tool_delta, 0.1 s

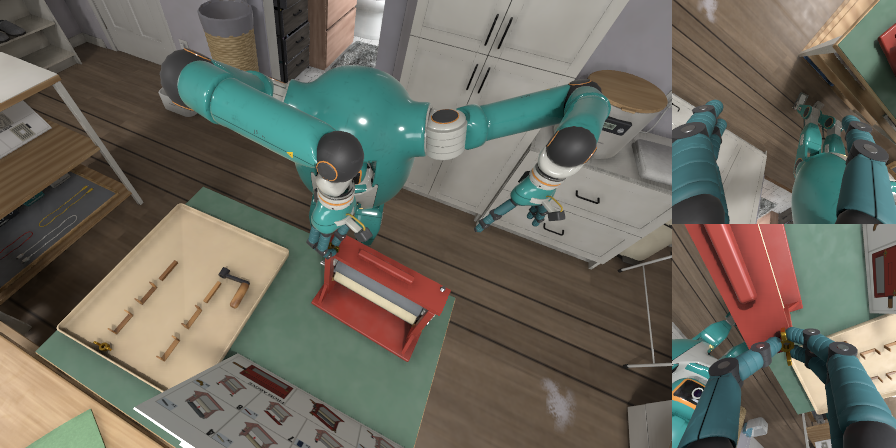R 19 546 343, 0 100 0, -71 0 -70, 5, tips 0 -11 145, 12 9 146, -12 12 146. L 445 600 452, 0 100 0, -98 0 -22, 126, tips 0 75 145, 12 -74 147, -12 -74 147. Base. Camera 782, 4 81 58, 100 -5 0

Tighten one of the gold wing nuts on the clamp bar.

R499500499500499500495t500499500i500501500m500501500 L500500500
